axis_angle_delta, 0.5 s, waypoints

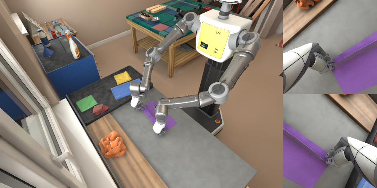R 689 -124 30, -59 0 -81, 81 1 -59, 0, tips 17 42 135, 25 52 135, 7 53 137, -11 51 131. L 694 136 29, -59 -1 -81, -81 -1 59, 0, tips 17 -43 135, 26 -55 136, 7 -53 137, -11 -52 132. Base. Camera 1142 609 1061, -37 -59 -72, -81 59 -7

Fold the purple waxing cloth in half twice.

right position: 0.9 0.0 0.3; rotation: -0.01 -1.00 0.00 5.1; gripper: 2.5; thumb: -0.3 -1.5 -0.1; index: 0.1 2.1 0.2; middle: 0.0 1.9 -0.1; ring: 0.0 1.9 0.0
left position: 0.8 0.1 0.3; rotation: 0.00 -1.00 -0.01 5.0; gripper: 2.5; thumb: -0.2 1.6 -0.1; index: 0.0 -1.8 0.0; middle: -0.1 -2.0 -0.2; ring: 0.0 -2.4 0.1
base: 0.0 0.0 0.0
